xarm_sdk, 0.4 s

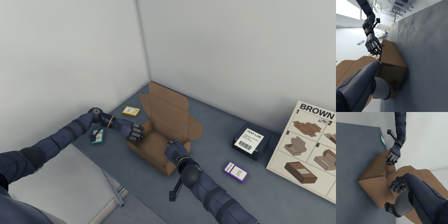R 542 -29 932, 65 8 -76, 18 95 25, 41, tips 14 21 124, 21 77 125, 5 75 125, -12 77 122, -27 79 110. L 585 213 877, 52 -37 -77, 30 92 -24, 4, tips 14 -40 122, 22 -58 123, 5 -59 124, -12 -61 122, -28 -64 110. Base. Camera 112 -276 1655, 61 39 -69, 47 -88 -9
right.set_servo_cartesian([542.0, -28.8, 931.5, 161.7, 36.9, 158.2])
right.set_gripper_position(361)
right.move_thumb(14.4, 20.5, 123.8)
right.move_index(21.0, 77.2, 124.7)
right.move_middle(4.6, 75.3, 125.1)
right.move_ring(-12.4, 77.0, 121.5)
right.move_little(-27.4, 78.6, 109.7)
left.set_servo_cartesian([585.3, 213.3, 876.6, -162.7, 36.3, 172.7])
left.set_gripper_position(34)
left.move_thumb(13.9, -39.9, 122.1)
left.move_index(21.5, -58.0, 123.2)
left.move_middle(4.6, -59.3, 124.1)
left.move_ring(-12.2, -61.3, 121.6)
left.move_little(-28.1, -64.3, 109.8)
base.move(0.0, 0.0, 0.0)

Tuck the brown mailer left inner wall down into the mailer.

right.set_servo_cartesian([530.0, -30.2, 988.3, 157.3, 27.0, 141.9])
right.set_gripper_position(408)
right.move_thumb(14.6, 16.5, 123.7)
right.move_index(21.0, 77.4, 125.1)
right.move_middle(3.6, 78.1, 125.1)
right.move_ring(-12.4, 78.0, 121.4)
right.move_little(-27.5, 81.1, 108.8)
left.set_servo_cartesian([585.0, 211.6, 865.7, -162.3, 37.1, 172.9])
left.set_gripper_position(0)
left.move_thumb(20.5, -71.1, 104.9)
left.move_index(20.6, -46.3, 118.3)
left.move_middle(4.7, -51.6, 120.6)
left.move_ring(-11.8, -57.0, 120.2)
left.move_little(-27.6, -60.0, 108.9)
